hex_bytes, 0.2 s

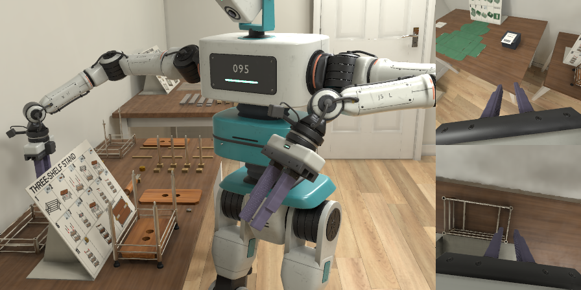R -598 613 1500, 0 100 0, 10 0 99, 30. L 50 425 843, -57 77 -29, -45 0 89, 32. Base. Camera 729, -1 31 95, 100 4 0

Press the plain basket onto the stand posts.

804805813800800800C49800800800800800800BF3800800800
